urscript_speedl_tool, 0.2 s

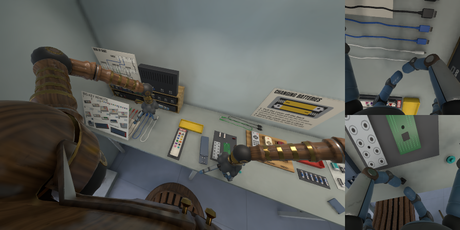R 324 815 191, 0 100 0, 17 1 -99, 16, tips 0 -18 162, 146 0 157, 0 18 163, -146 0 158. L -167 760 579, 0 100 -1, -50 1 87, 7, tips 0 13 163, 146 0 158, 0 -13 163, -146 0 158. Base. Head 20 52. Camera 838, 0 79 62, 100 0 0

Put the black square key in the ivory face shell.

speedl(in_tool([0.001, -0.002, 0.033, 0.00, 0.00, 0.00]), a=5) # right
rq_move(234) # right
set_thumb([0.000, 0.000, 0.000]) # right
set_index([0.000, 0.000, 0.000]) # right
set_middle([0.000, 0.000, 0.000]) # right
set_ring([0.000, 0.000, 0.000]) # right
speedl(in_tool([0.000, 0.000, 0.000, 0.00, 0.00, 0.00]), a=5) # left
rq_move(246) # left
set_thumb([0.000, 0.000, 0.000]) # left
set_index([0.000, 0.000, 0.000]) # left
set_middle([0.000, 0.000, 0.000]) # left
set_ring([0.000, 0.000, 0.000]) # left
set_base([0.000, 0.000, 0.00])
set_head([0.00, 0.00])
